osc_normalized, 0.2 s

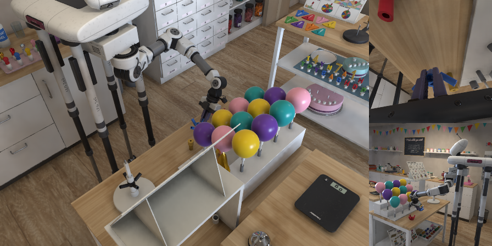R 527 204 833, -9 -48 -87, 98 -18 0, 11. Base. Camera 1250 -767 2004, -47 54 -70, 78 63 -5

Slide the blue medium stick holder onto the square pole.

[0.000, 0.001, 0.019, -0.008, 0.001, 0.002, 1.00, 0.000, 0.000, 0.000]
